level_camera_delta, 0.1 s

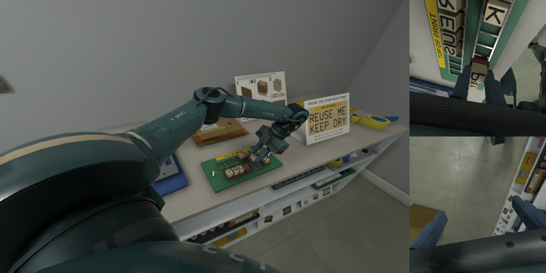R 429 220 -116, 0 100 0, -72 0 70, 110. L 208 411 396, -43 90 -5, 37 13 -92, 24. Base. Head 44 38. Camera 1368, 0 61 79, 100 0 0

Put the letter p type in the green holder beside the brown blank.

L500507500500500501487 B500500500 E499500
